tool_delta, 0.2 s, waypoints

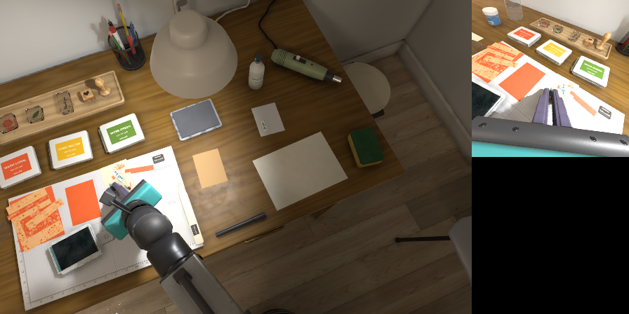R -299 874 220, -55 69 48, 66 0 75, 9. Camera 900, 1 94 33, 100 -1 0

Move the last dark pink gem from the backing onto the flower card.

R500500500500500500515
